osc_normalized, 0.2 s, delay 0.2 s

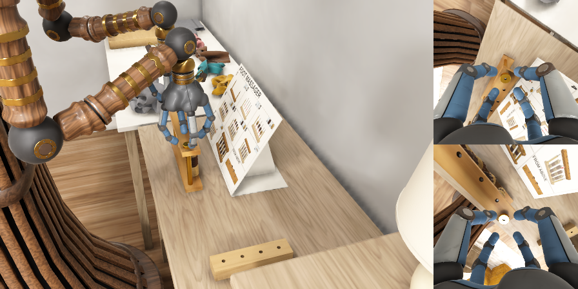R 429 -67 207, 1 0 -100, 5 -100 0, 58, tips 0 -40 179, 39 -2 179, 1 38 179, -38 2 179. L 431 206 206, 0 0 -100, 30 95 0, 57, tips 0 38 179, 38 0 179, -2 -38 179, -38 1 179. Base. Camera 255 -1028 836, 22 80 -56, 96 -27 -2

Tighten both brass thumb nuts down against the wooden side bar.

[-0.092, -0.220, 0.021, 0.007, -0.005, 0.203, 0.39, 0.000, 0.000, 0.000, 0.000, 0.000, 0.000, 0.000, 0.000, 0.000, 0.000, 0.000, 0.000, -0.090, 0.224, 0.024, 0.000, -0.004, 0.198, 0.38, 0.000, 0.000, 0.000, 0.000, 0.000, 0.000, 0.000, 0.000, 0.000, 0.000, 0.000, 0.000, 0.000, 0.000, 0.000]
